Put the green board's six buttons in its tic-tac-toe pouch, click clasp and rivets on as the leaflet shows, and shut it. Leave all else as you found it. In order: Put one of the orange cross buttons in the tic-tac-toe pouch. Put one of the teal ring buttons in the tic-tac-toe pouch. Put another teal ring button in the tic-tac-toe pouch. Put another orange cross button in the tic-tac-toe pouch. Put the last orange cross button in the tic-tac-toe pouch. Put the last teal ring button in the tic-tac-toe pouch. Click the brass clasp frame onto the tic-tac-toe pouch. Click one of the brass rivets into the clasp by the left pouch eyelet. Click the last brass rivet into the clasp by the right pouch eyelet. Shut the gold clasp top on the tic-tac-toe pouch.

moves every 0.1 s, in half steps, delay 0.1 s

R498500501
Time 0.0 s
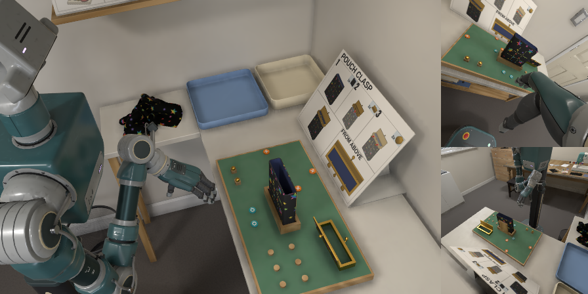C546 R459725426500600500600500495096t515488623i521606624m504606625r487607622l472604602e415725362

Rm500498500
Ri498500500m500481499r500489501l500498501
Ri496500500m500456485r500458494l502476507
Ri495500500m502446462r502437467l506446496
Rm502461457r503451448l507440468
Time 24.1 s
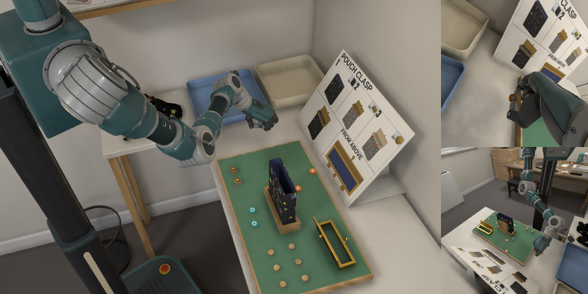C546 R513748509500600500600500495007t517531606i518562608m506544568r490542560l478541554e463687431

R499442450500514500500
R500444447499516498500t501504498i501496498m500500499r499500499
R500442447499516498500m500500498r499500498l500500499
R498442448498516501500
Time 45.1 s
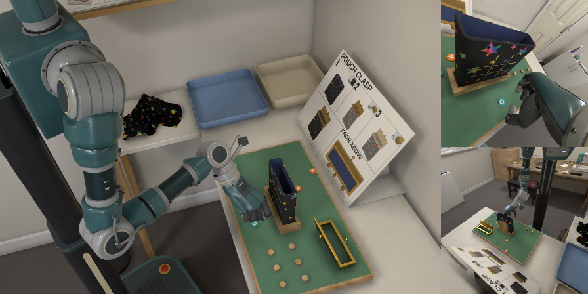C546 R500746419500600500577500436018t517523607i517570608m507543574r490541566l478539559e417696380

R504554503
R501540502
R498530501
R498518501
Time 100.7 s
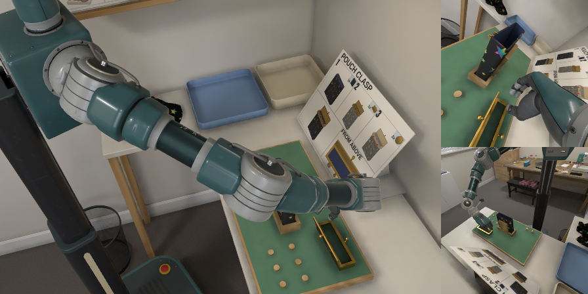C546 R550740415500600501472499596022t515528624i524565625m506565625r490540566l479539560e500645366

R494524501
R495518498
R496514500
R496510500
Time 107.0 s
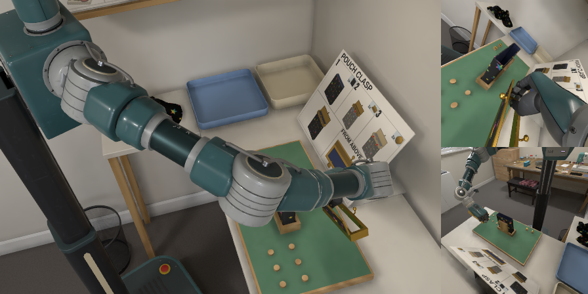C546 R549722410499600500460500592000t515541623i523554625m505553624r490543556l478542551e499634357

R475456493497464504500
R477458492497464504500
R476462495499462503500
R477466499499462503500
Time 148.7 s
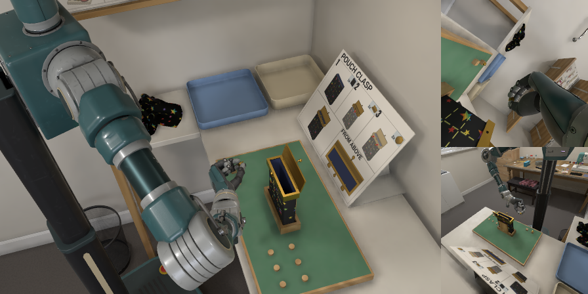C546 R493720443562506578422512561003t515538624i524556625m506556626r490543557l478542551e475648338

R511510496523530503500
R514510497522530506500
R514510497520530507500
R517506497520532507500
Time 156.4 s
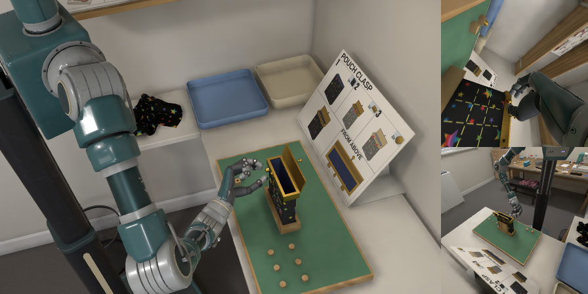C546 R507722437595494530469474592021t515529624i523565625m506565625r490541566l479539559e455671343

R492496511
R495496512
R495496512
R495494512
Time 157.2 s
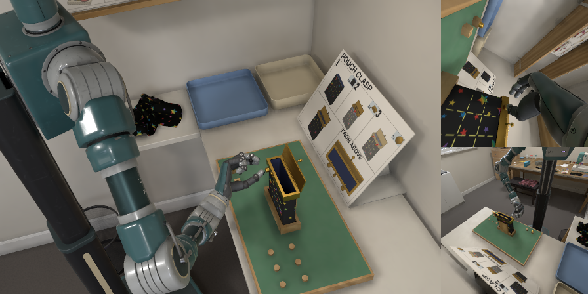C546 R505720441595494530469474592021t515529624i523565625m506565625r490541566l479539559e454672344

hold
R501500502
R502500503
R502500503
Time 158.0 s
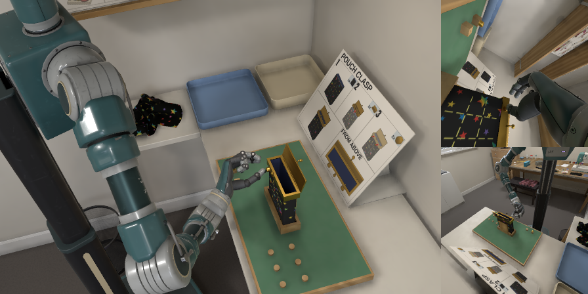C546 R506720442595494530469474592021t515529624i523565625m506565625r490541566l479539559e454673345

R501498502t500500501
R504500503
Rt500500501
R504500503
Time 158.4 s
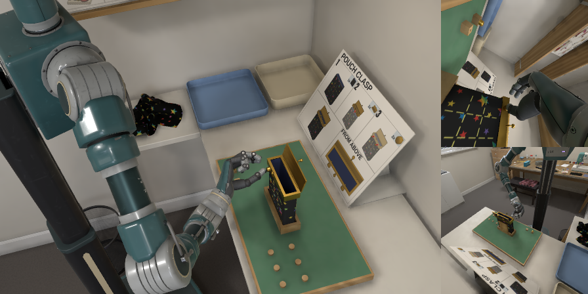C546 R506720442595494530469474592020t515529624i523565625m506565625r490541566l479539559e454673345

R506498503
hold
R507498505t500499500
R509500504t499499500
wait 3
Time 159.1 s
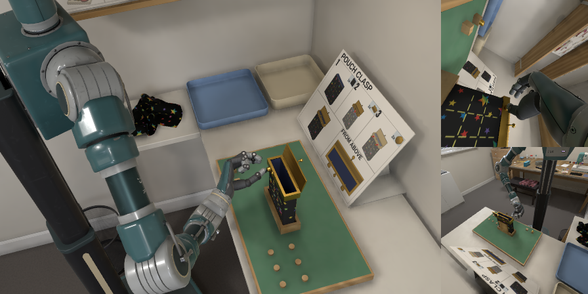C546 R507720442595494530469474592019t515530624i523565625m506565625r490541566l479539559e454673345

R510498506t500498500
hold
R511498508t500497501
hold
R513498507
R515498506
Rt501497501
hold
R517498506
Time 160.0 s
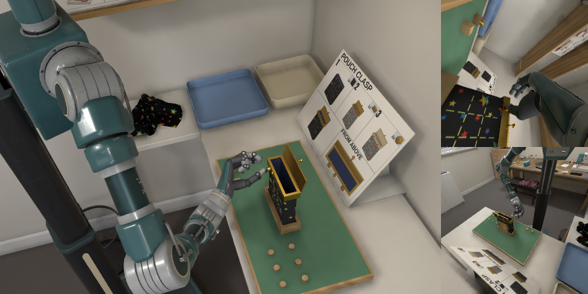C546 R507720442595494530470474592019t514530624i523565625m506565625r490541566l479539559e454673345

hold
Rt501496501
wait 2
R510498506t502495501
R509498504
R506498503
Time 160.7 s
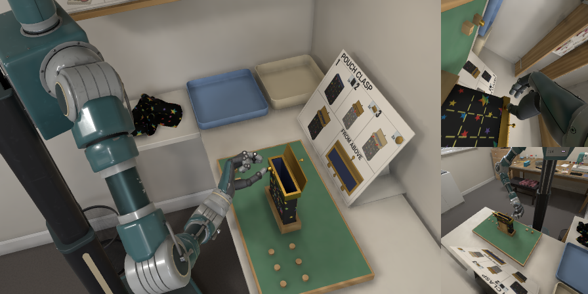C546 R507720442595494530470474592019t515530624i523565625m506565625r490541566l479539559e455673345

R504498503
R501498502t501495501
R497500499
R496500500
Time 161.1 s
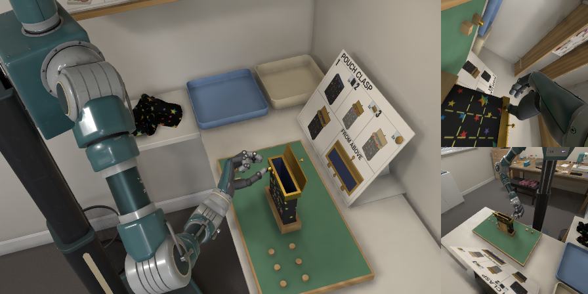C546 R507720443595494530469474592021t516529624i523565625m506565625r490541566l479539559e455673345

R491500500
R489500501t499502500
R491500500t499504499
R494500501
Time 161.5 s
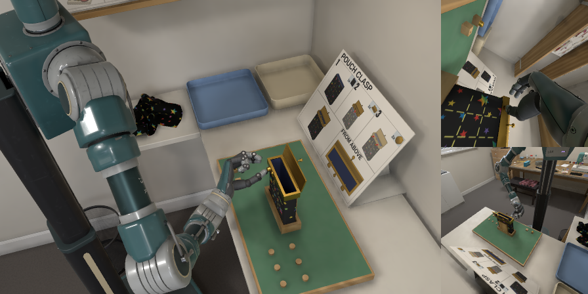C546 R506720442595494530469474592024t516526625i523565625m506565625r490541566l479539559e454673345

hold
hold
R499500498
R500500496498502501500
R502500492497504504500
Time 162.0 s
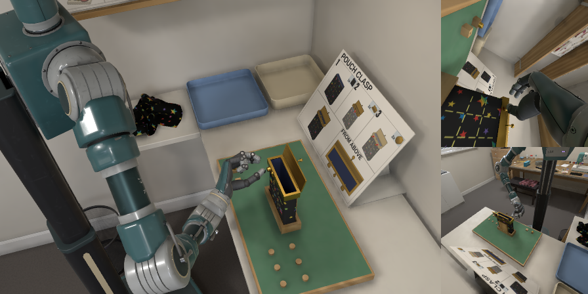C546 R506720442595494530469474592020t515529624i523565625m506565625r490541566l479539559e454673344

R504502491498506505500
R505502488498508505500
R505502488498508505500
R508502491498506505500
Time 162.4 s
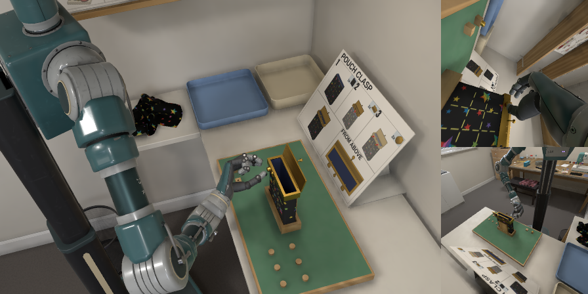C546 R507721440596497527473474593020t515529624i523565625m506565625r490541566l479539559e453672343

R511502496499504503500
R513502499
R511500503500502500500
R506500503
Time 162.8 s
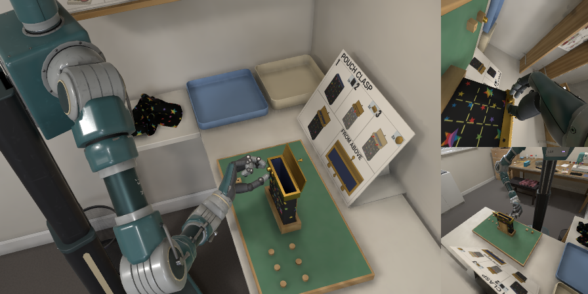C546 R509721438597499524477474594020t515529624i523565625m506565625r490541566l479539559e453672343

R502498503
hold
hold
R498500501
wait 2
Rt500504500i500496500m500495500
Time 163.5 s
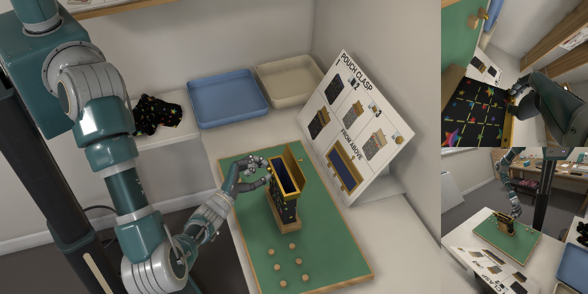C546 R510721438597500523477474594020t515529624i523565625m506565625r490541566l479539559e453672343

hold
Rt500504500i500496500m500495500
Rt500504500i500495500m500495500
Rt500504500m500495500
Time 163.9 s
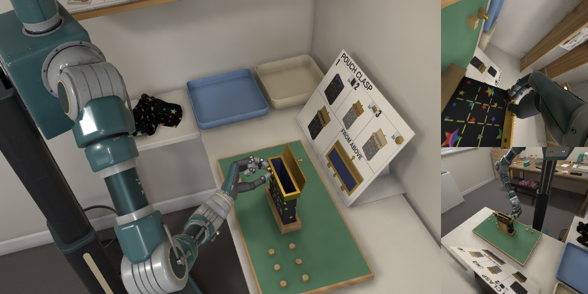C546 R510721439597500523477474594011t515534624i523560625m506559625r490541566l479539559e453672343

Rt500504500i500495500m500495500
Rt500504500i501500500m500500499
Rt500503499i500498499m500498498
Rt500507497i499497498m500495497r500500498l500500498
Ri499496498r500500497l501500497
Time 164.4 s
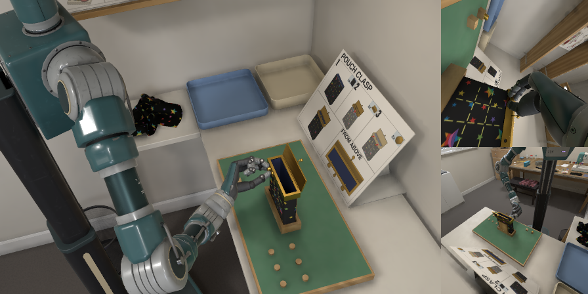C546 R510721438597500523477474594005t515537624i524558625m506557625r490541566l479539559e453672343

Rt500505498i499497499r500500497
Rt500504499m500496499r500500497l501501497
Rm500497499r500500497
Rr500500497l500500498
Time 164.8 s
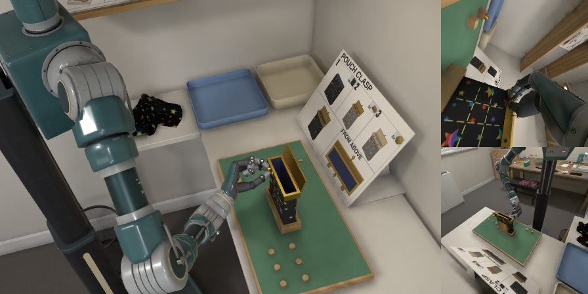C546 R510721439597500523477474594005t515537624i524557625m506556625r490541562l479540555e453672343

Rr500501498l500501498
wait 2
R496500500
R496500500501500497500e505498502
R493500499e506498503
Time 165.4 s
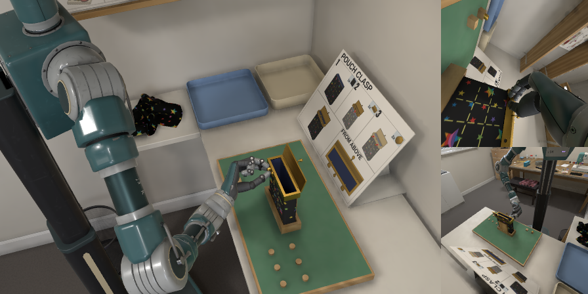C546 R510721439597499523477474594005t515537624i524557625m506556625r490541559l479541553e453672343

R493500499502500495500
R491502500
R493502499500500496500
R493500499501500497500
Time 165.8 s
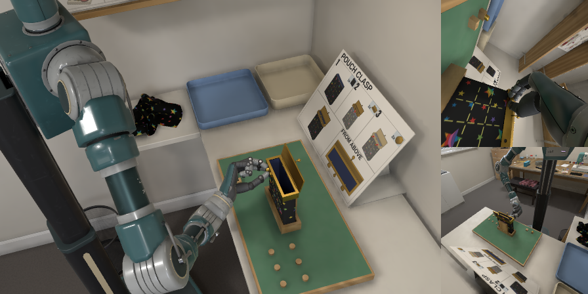C546 R509722438597497523477474594005t515537624i524557625m506556625r490541559l479541553e453673344

R494502501503500496500
R494502501
R496500500500500496500
R496500500
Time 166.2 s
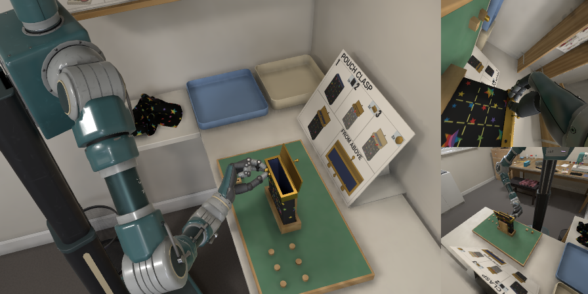C546 R508722438597494523476474593005t515536624i523557625m506556625r490541559l479541553e453673345

hold
hold
Rt500502499
R498500501t500499500i500501500l500500501
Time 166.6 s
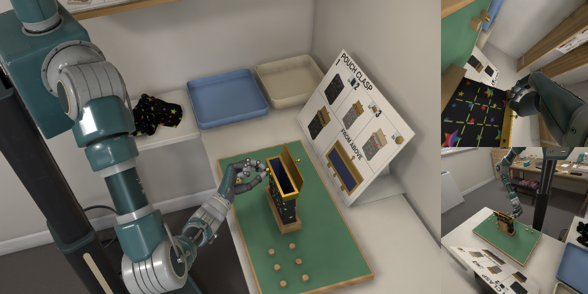C546 R508722438597493523476474594000t515540623i523555624m506555625r490541559l479541553e452674345

Rr500500501
R496500500t500498501i500502501m500499500
R490500499t500494501i501505501m500504500r500500502l501499502
R484500500499498498500t500489501i501510501m500510500l501498503
R480500502498494497500t500489501i500510500m500511500r500500502l500499502
R478502506494490497500r499500502l500500502
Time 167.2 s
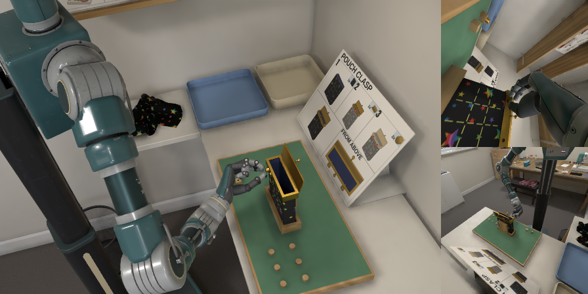C546 R507722438597493524475475594011t515534624i524561625m506560625r490541561l479540556e452673344

R476504507490484494500i500503500l500500502
R474502510487478493500r500500502
R475502512486474492500t500499500r500500502l500500502
R475500512483472491500
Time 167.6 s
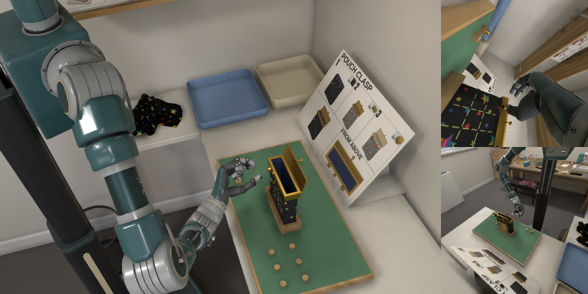C546 R502722439594491534465481592025t515527625i524567625m506567625r490541563l479539558e454671343

R475498512481468490500r500499501
R476494514479466491500r500499501
R478492515478468494500
R478490515476468495500
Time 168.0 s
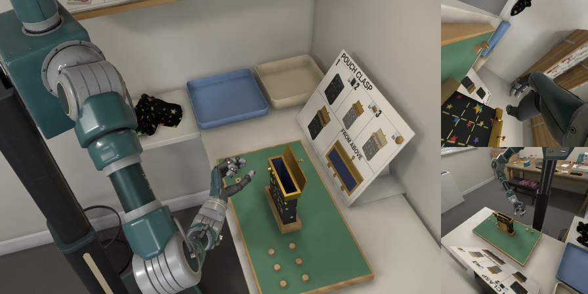C546 R497722443584491554445495584026t515526625i524567625m506567625r490540565l478539560e461665341

R480490514476468495500
R484488512476468495500
R485486513476468495500
R486486512474470494500
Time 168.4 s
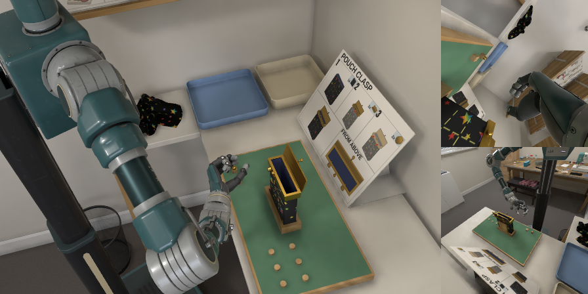C546 R492721446569499572428510569026t515526625i524567625m506567625r490540566l478539560e469656339

R486486512474470494500
R485486511473470497500
R488486511473470497500
R489486513473470497500
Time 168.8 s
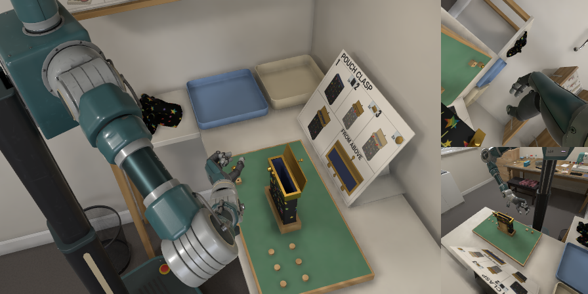C546 R489718449553511584416524550026t515526625i524567625m506567625r490540566l478539560e477647339

R490486515472472495500
R492488514472472495500
R492490514472472495500
R493490513472472495500
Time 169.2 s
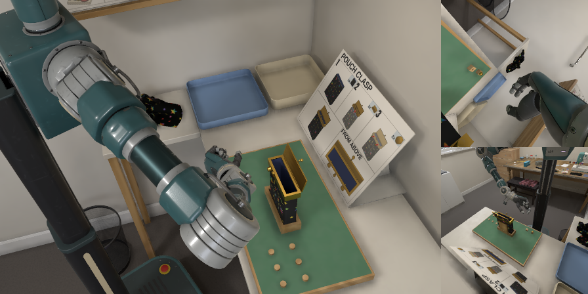C546 R487716451536527589410534527026t515526625i524567625m506567625r490540566l478539560e486638343

R494492515472472495500
R494492515469472494500
R495494516469474494500e549462555
R497496515470474492500e547464559
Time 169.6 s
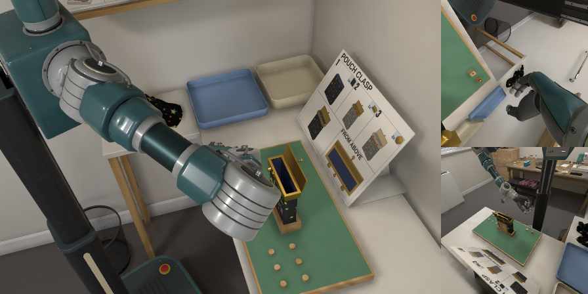C546 R485716454520543588408540501026t515526625i524567625m506567625r490540566l478539560e495631350

R497498515470474492500
R497500515470474492500
R498502517470474492500
R499504519470474492500e530492566
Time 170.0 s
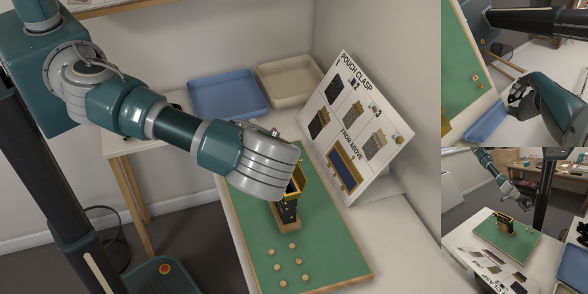C546 R485716456507559580413542476026t515526625i524567625m506567625r490540566l478539560e504624362

R497504520470474492500e527496568
R497508520470476492500
R497512520472474491500
R499516519472474491500
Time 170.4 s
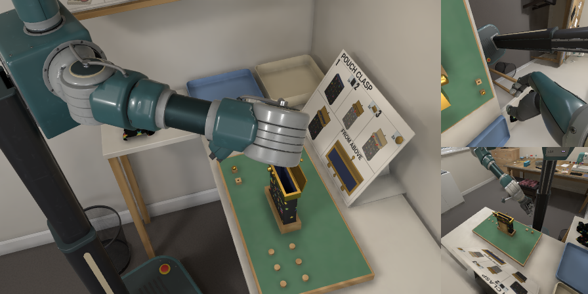C546 R485718459498575567421540453026t515526625i524567625m506567625r490540566l478539560e510622377

R499516519471474489500
R500518521473474488500
R500520521473474488500
R499524519474472490500
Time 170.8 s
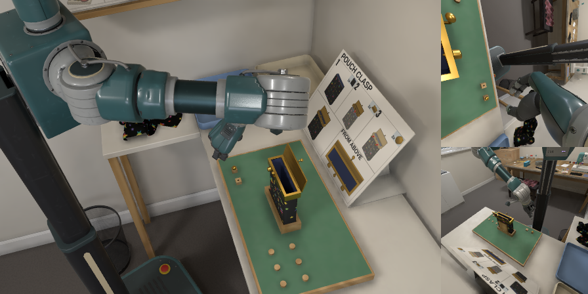C546 R485722463493586550435534432026t515526625i524567625m506567625r490540566l478539560e514621395

R498526522474472490500
R498530522473472488500e487528588
R501530522474474487500e482536579
R503532521474474487500
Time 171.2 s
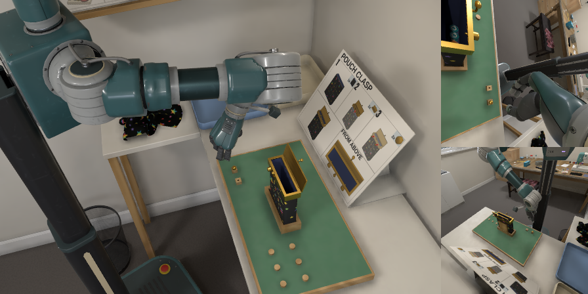C546 R486728466491595531452523415026t515526625i524567625m506567625r490540566l478539560e513624414

R503536521475472489500
R501540522475472489500
R499540523477472488500e461550573
R500542521480476488500e461560552
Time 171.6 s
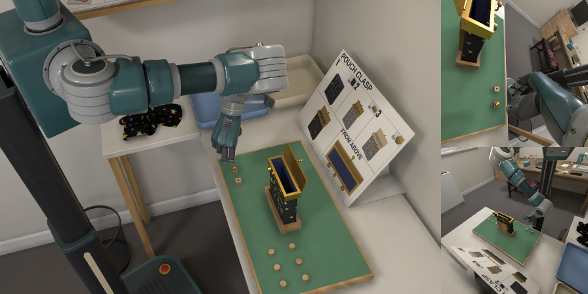C546 R487735470494599512471510405026t515526625i524567625m506567625r490540566l478539560e507631431

R499546514485482490500e463566532
R499546507492490493500e470560517
R497546504496494497500e476556502
R499538503e480548497
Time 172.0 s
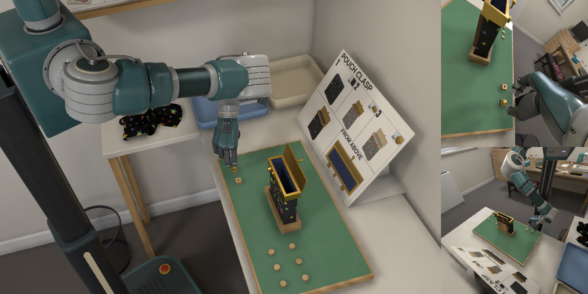C546 R488744472499600500484500401026t515526625i524567625m506567625r490540566l478539560e500643439

R498528501e485536497
R498518501e490524494
R497510499e494520494
R496508500e494514494
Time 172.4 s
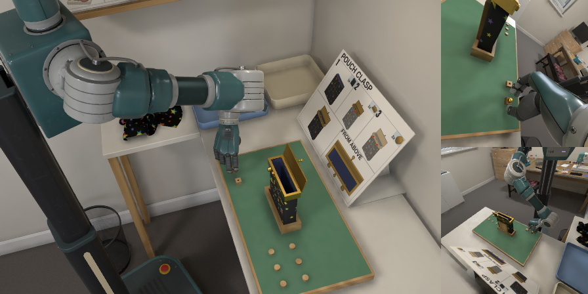C546 R488751473499600500485500401026t515526625i524567625m506567625r490540566l478539560e497651438

R496506500
R497506502
R498506501
hold
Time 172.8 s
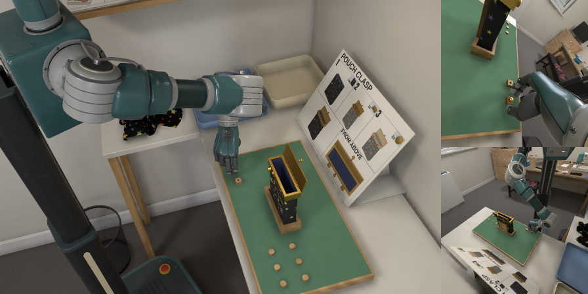C546 R488752473500600500485500401026t515526625i524567625m506567625r490540566l478539560e496653437

hold
hold
hold
R498500501t500503500i500498500m500497500
R497500499t500506500i500496500m500495500
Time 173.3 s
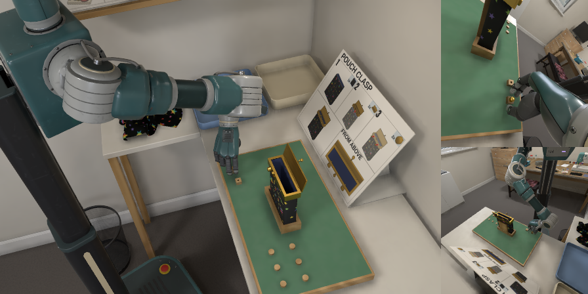C546 R488753473500600500485500401026t515526625i524567625m506567625r490540566l478539560e496653437

Ri500495500m500495500
Rt500505500i500495500m500495500
Rt500505500i500495500m500495500
Rt500505500i500495500m500500499
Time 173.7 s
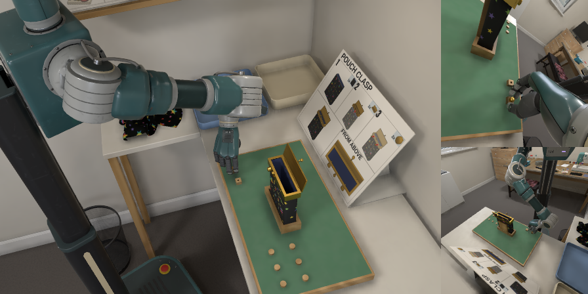C546 R488753472500600500485500401014t515533625i524562625m506562626r490540566l478539560e496653437

Rt500505500i500495500m500501499
Rt500499500i500495500
Rt500502499i500499500m500499500
Rt501506498i499498499m500497499r500500499l501500499
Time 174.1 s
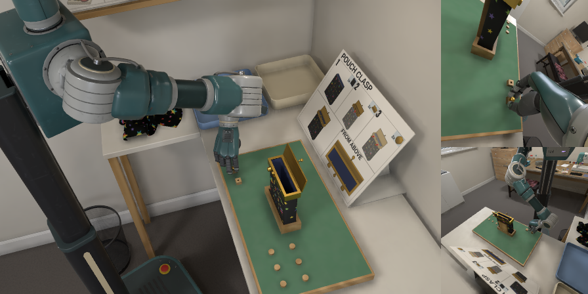C546 R488753473500600500485500401009t515535625i524557626m506563625r490540566l478539560e496653437

Rt501511497i499496498m500495499r500500497l501500497
Rt501508498
Rr500500497l501500497
Rt501507498m500494498r500500497
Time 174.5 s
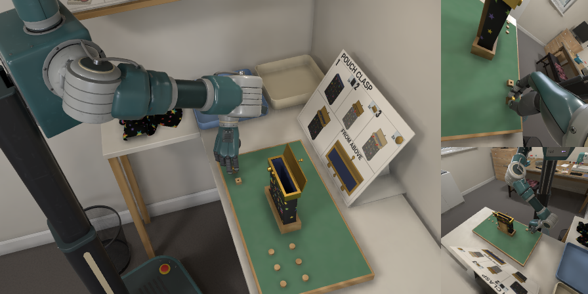C546 R488753473500600500485500401005t515539624i524556625m506562626r490540563l479539557e496653437

Rt501508497i499496498m499493497l500500498
Rr500500497l500500498
Rt501508497i499496499l500500498
R496496500r500501497l500501498
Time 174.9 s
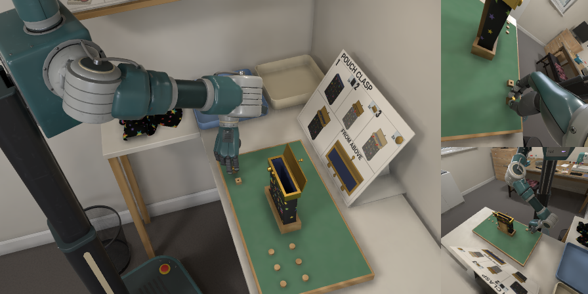C546 R488753472500600500485500401004t514539623i524555624m506562626r490540559l479540554e496653437

R496492500l500501498
R497488499t501506498i499497499
R498484501t501504499i499498499m500495498r500501499l500501499
R497482499r500502499
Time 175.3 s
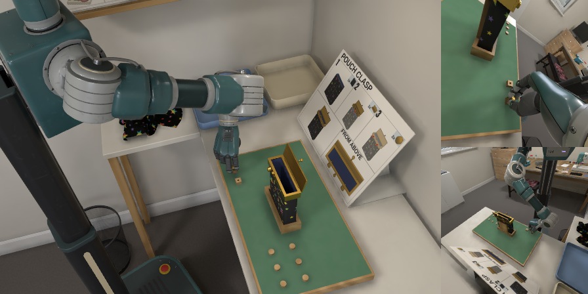C546 R488751472500600500485500401003t515539623i524556625m506560625r490541557l478541552e497652437

R497480499t501505499m501497499
R497478499t501506498
R497478499
R497476499
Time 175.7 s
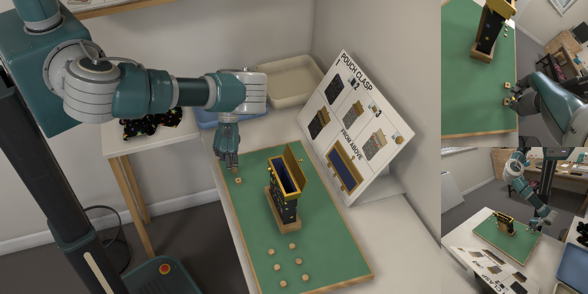C546 R488747472500600500485500401004t515539624i523556625m506560625r490543556l478541552e499650436

R497476499
R497478499
R497486499
R497492499
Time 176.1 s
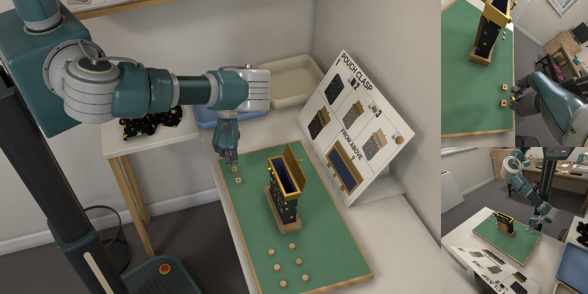C546 R488743472500600500485500401004t515539624i523556625m507560625r490543556l478541552e500647435

hold
hold
hold
R497498499500502500500m499496498
R496494497503504501500
